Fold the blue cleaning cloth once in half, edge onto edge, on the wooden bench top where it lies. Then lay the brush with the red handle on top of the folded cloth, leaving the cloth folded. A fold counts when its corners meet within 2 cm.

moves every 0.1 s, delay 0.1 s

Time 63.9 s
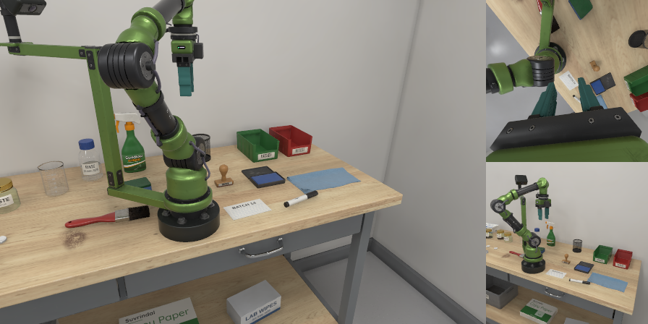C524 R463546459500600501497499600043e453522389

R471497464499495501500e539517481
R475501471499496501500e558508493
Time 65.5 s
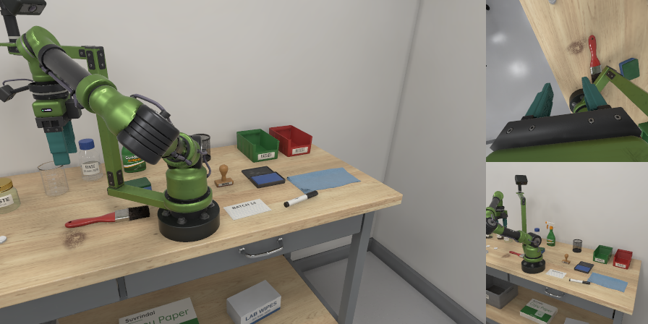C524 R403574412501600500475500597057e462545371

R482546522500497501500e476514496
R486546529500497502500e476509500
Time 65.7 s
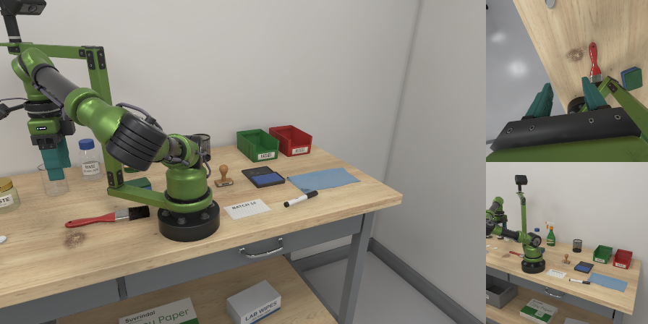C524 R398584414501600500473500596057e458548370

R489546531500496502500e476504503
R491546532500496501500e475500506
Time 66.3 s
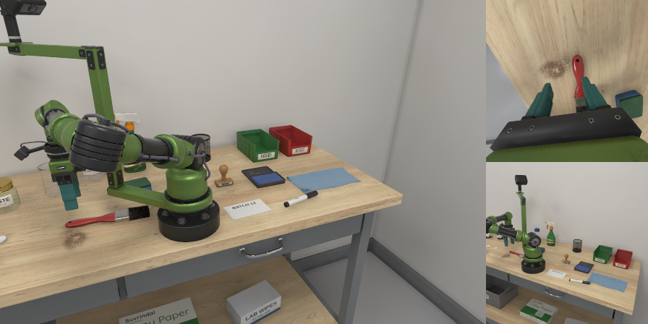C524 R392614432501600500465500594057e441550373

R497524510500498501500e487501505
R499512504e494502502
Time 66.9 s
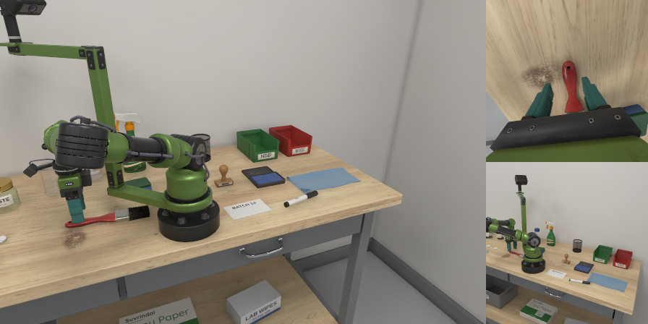C524 R391625437500600500462500593057e434550375

R498506503501502500500e496499502
R497514506501504500500e491498505
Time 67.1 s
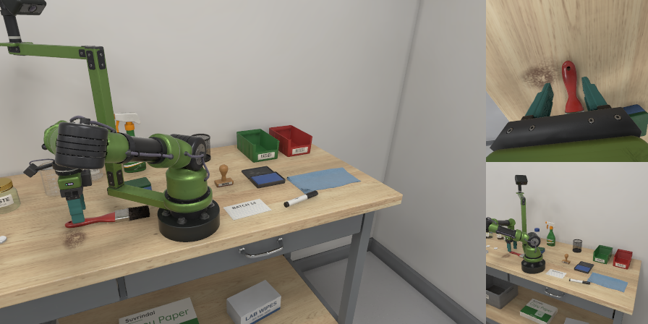C524 R391625437500600500463500593057e434551375

R497518505500504500500e489502505
R499517502
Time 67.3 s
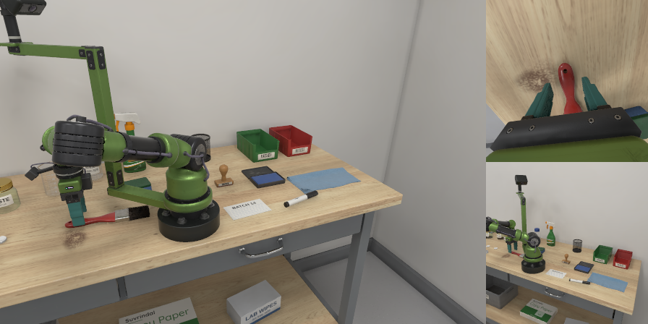C524 R390629438500600501466499594057e433550376

R500511501
hold
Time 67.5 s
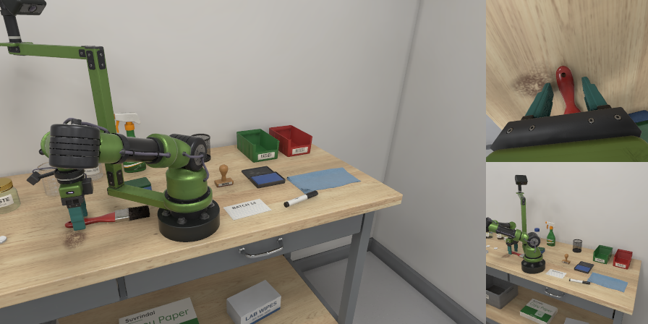C524 R390632439500600500467500594057e431552376

R500501500
R500500500500500500460
R500500500500500500460
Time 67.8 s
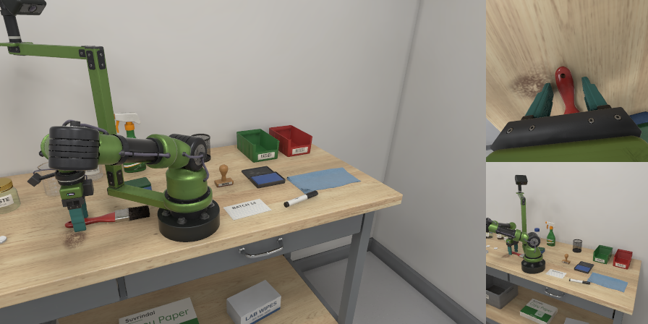C524 R390633439500600500467500594057e430552376

R500500500500500500460
R500500500500500500460
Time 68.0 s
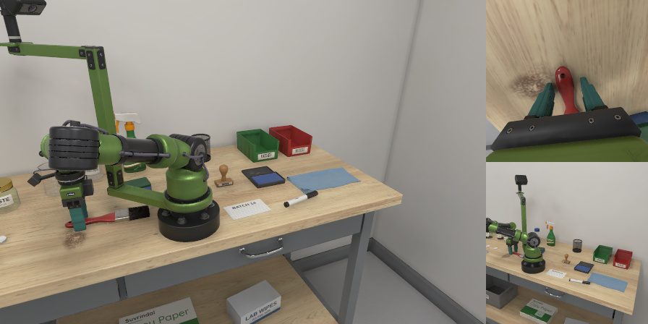C524 R390633439500600500467500594044e430552376

R500500500500500500463
hold
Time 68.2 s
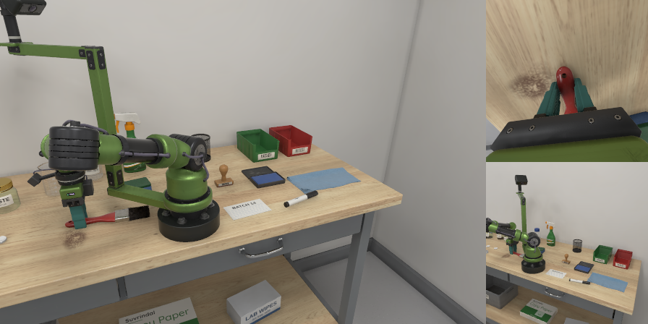C524 R390633439500600500467500594030e430552376

hold
R499494498
R498487495
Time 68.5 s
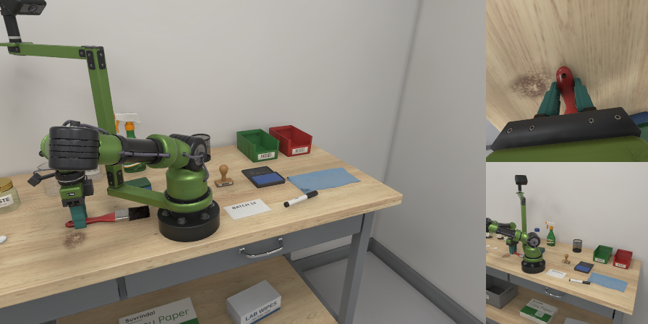C524 R390633439500600500467500594030e430552376

R493487484
R488491472
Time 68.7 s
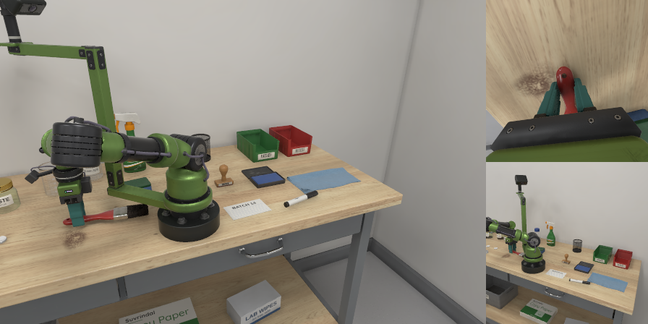C524 R389629437500600501467499594030e432551376

R484493463
R483491460e519500492
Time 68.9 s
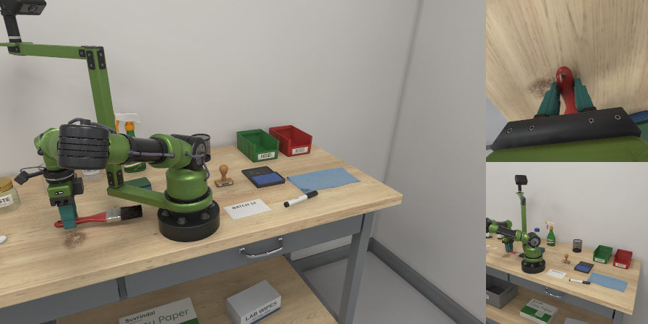C524 R386628430500600501467499594030e435551374

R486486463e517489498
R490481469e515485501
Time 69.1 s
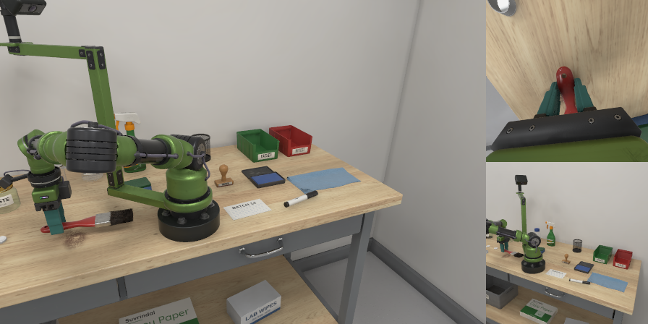C524 R382626422500600501467499594030e439552372

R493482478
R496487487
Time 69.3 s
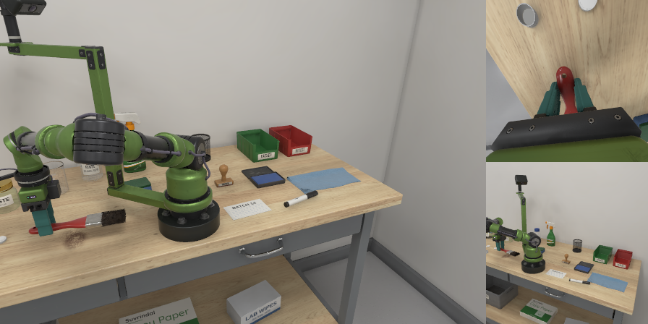C524 R380621415500600501467499594030e443548372

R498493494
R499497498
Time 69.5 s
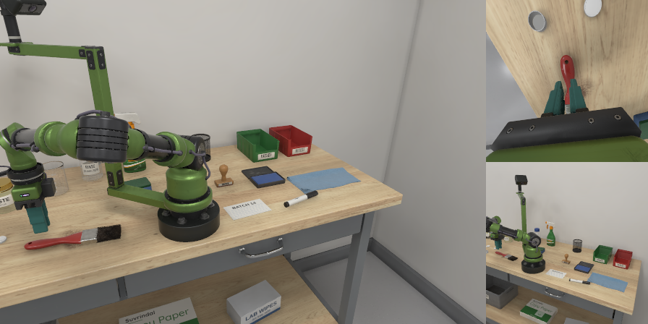C524 R380619413500600501467500594008e445547372

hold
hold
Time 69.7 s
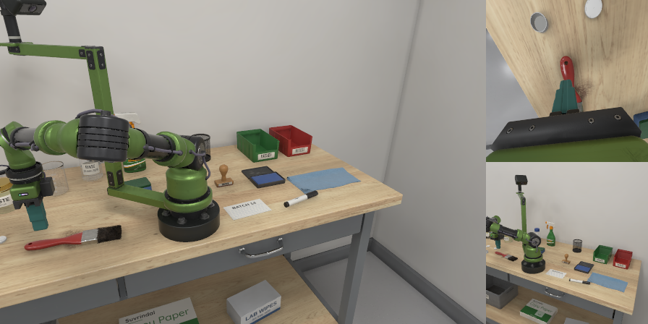C524 R380619413500600500467500594000e445547373

hold
R507501503500500500526
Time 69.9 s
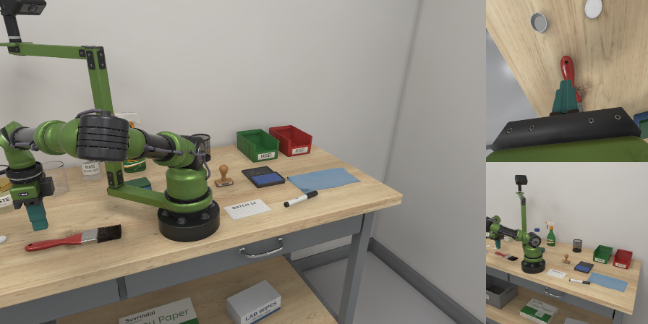C524 R380619413500600500467500594000e445547373

R514502506500501500540
R521503508500501500540
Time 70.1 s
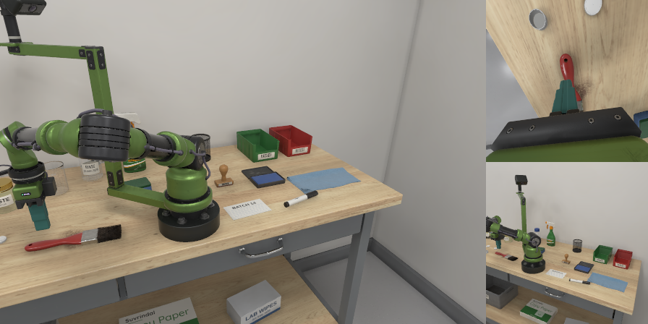C524 R382619414500600500467500594000e445547372

R524504509500501500540
R525506510500501500540
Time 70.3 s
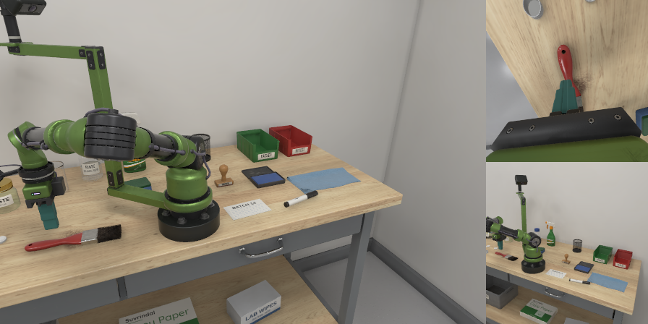C524 R386620416500600500468500595002e448546372

R525507510500501500540
R525508509500500500540
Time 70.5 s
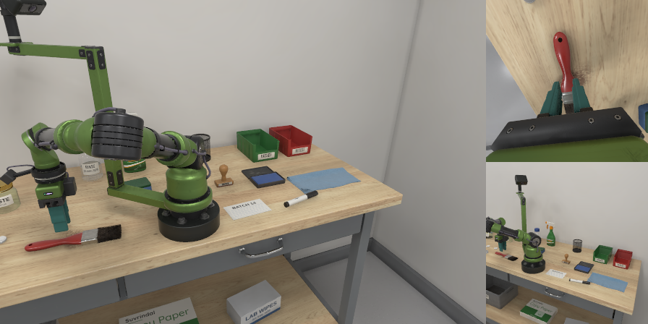C524 R392621418500600500468500595031e451546372

R523509509500500500540
R519508508
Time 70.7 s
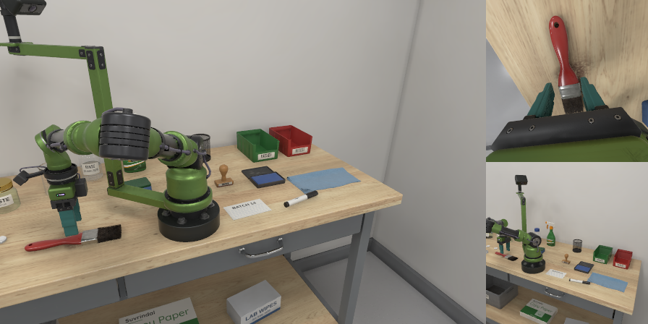C524 R397623420499600500468500595060e454546371

R513506505
R507503503
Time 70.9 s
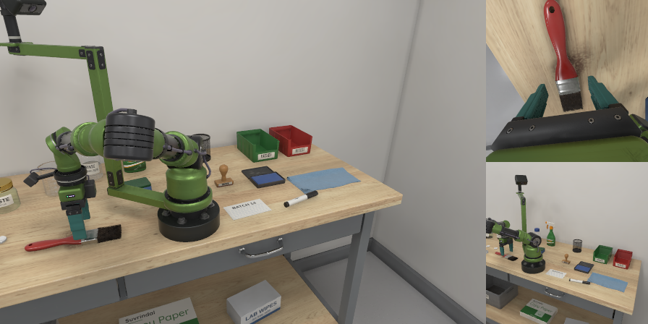C524 R401624421499600500469500595078e456546371

hold
hold
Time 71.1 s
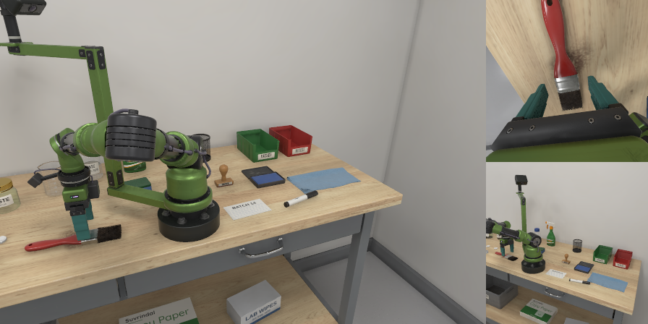C524 R402625422500600500469500595078e457546371

hold
R502508501500500499497
R505516502
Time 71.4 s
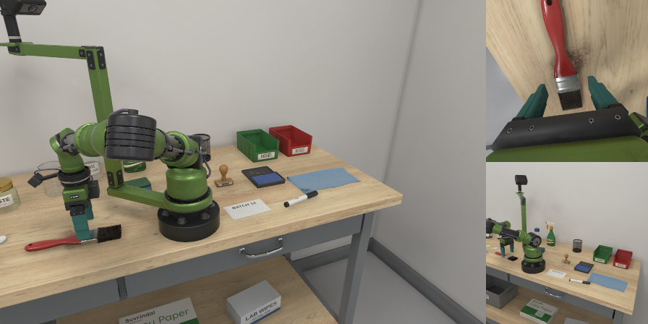C524 R402625422500600500469500595078e457546371

R504519502
R502516501
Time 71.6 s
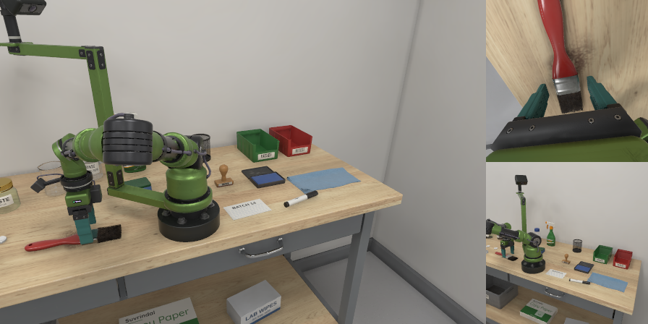C524 R403629422501600500469500595075e455548370

R501509500
R500503500
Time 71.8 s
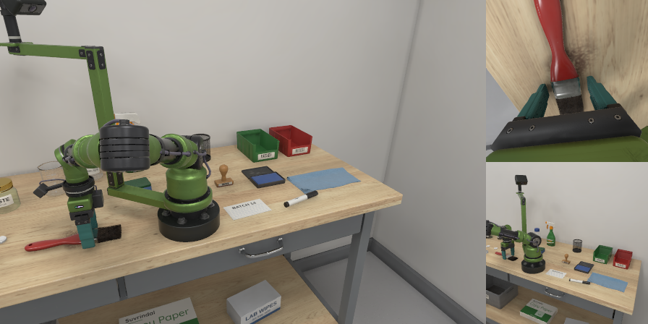C524 R403632422501600500469500595075e454550369

hold
R500500500500500500460
R500500500500500500460
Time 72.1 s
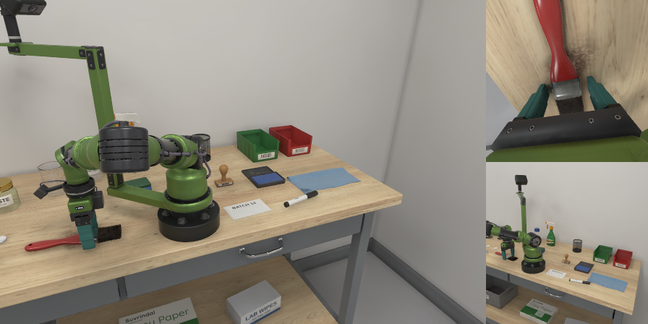C524 R403633422500600500469500595075e454550369

R500500500499500500460
hold
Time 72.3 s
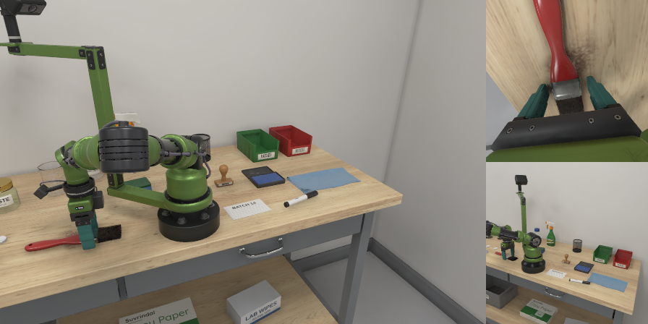C524 R403633422500600500469500595068e454550369

R500500500500500500460
R500500500500500500490
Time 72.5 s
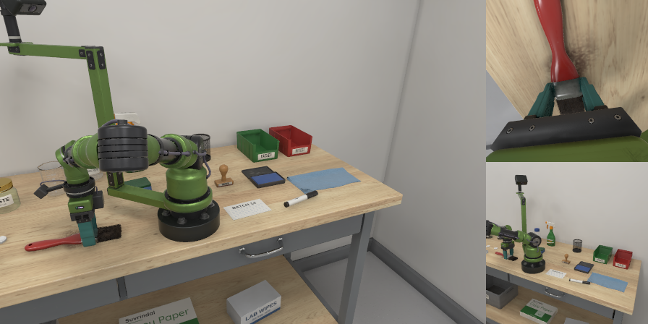C524 R403633422500600499469501595051e453550369

R500499500500500500490
R500493500500500500490
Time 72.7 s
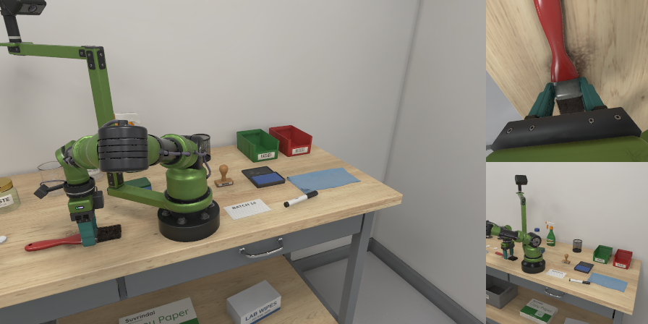C524 R403633422500600499469501595050e454550369

R500487500
R500480500
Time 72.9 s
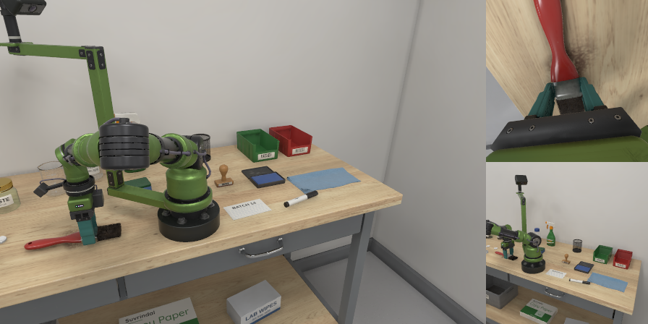C524 R403631422500600500469501595050e454549370

R500477500
R500480500
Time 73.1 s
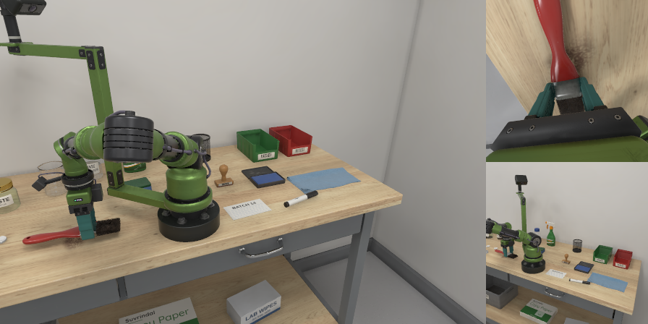C524 R403626422500600500469500595050e456546370

R500487500
R500494500
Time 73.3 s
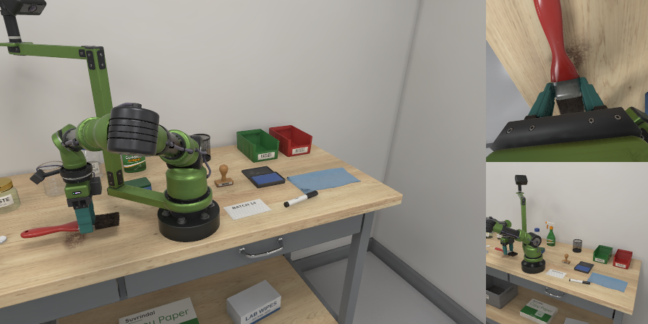C524 R403622422500600500469501595050e458544372

R500498500
hold
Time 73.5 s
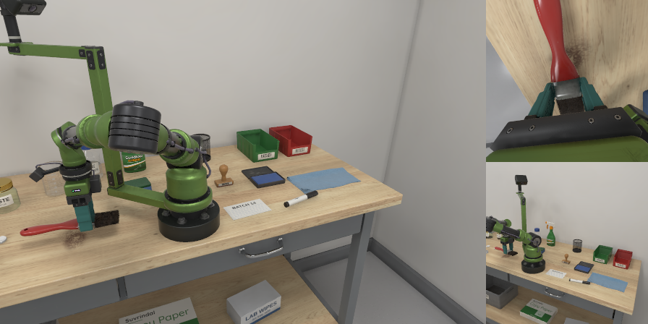C524 R403621422500600500469500595050e458543372

hold
R501489498
R502477496
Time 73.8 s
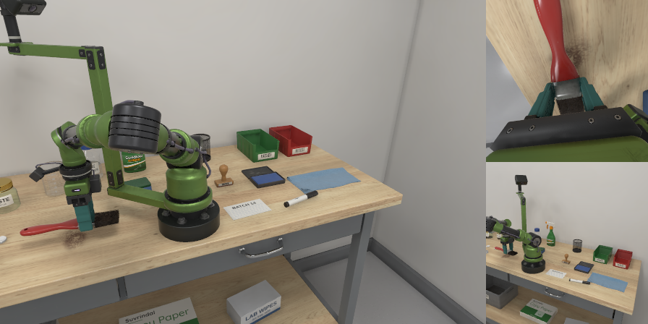C524 R403621423500600500469500595050e458543372

R504464492501499501500
R506454490501498500500
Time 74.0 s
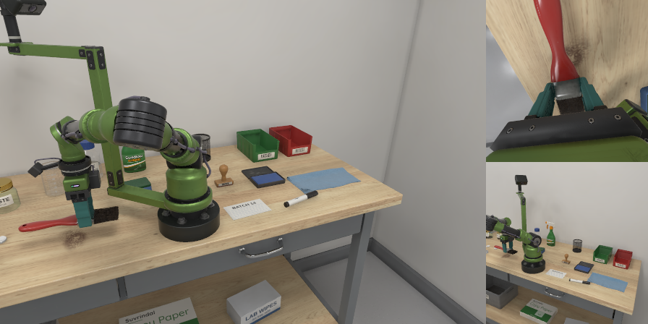C524 R404617422500600500469500595050e461540373

R508448491
R510446493500499499500
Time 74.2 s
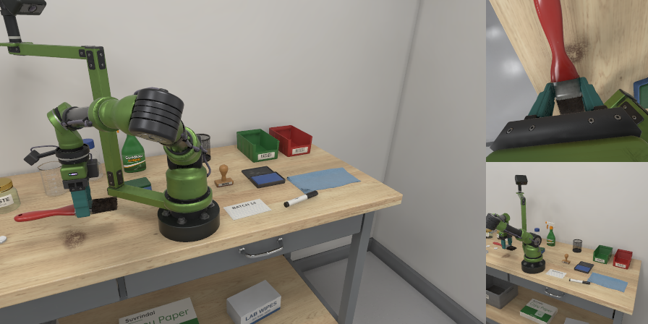C524 R405607420499600501467499594050e468537375

R512446496500499500500
R514446499500499500500
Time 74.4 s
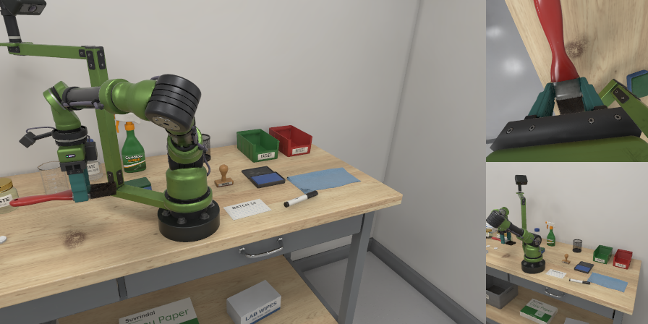C524 R407595418500600500467499594050e474533379

R517446502500498499500
R520447504
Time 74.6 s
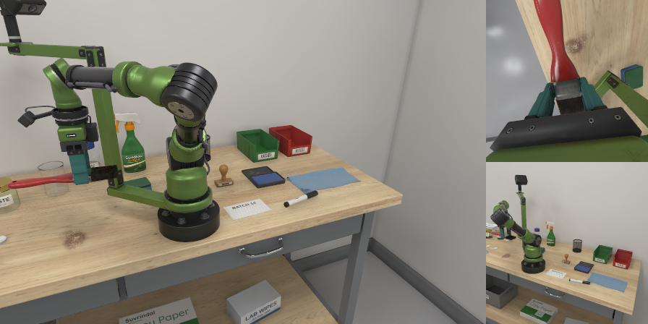C524 R410584418499600500466499594050e480529383

R524450508500499499500
R528453513500499499500e518494515
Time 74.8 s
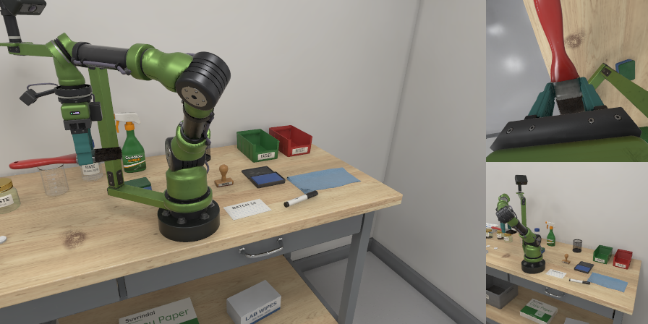C524 R414572418499600500465499594050e486525388

R532458518e513500507
R535463523e512502504
